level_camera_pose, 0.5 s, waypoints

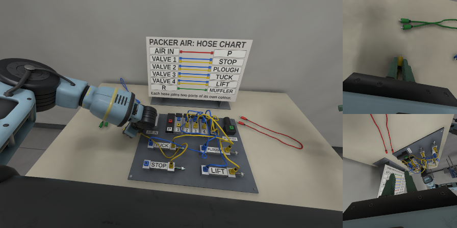R 551 269 238, -67 67 32, -43 0 -90, 25. L -231 505 320, -66 73 19, 28 0 96, 13. Base. Head 5 50. Camera 521, 0 76 64, 100 0 0
R638567309433567532457500410025 L442626330434573519528500596013 B500500500 E500500

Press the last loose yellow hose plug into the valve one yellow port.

R638567310 L442622330434573519528500596000
